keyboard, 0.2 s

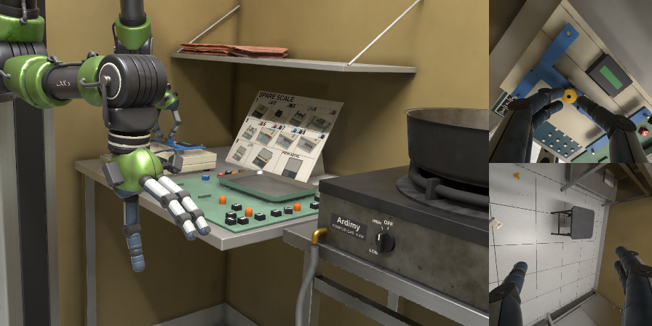R -99 275 691, 45 81 -38, 62 -58 -53, 126, tips 0 -75 146, 12 74 147, -12 74 147. L -266 309 1835, -1 100 0, 98 1 -20, 19, tips 0 18 145, 12 -18 147, -12 -18 147. Base. Camera 423, 1 21 98, 100 -5 0

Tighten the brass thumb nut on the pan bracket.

L> a1 w1 q25
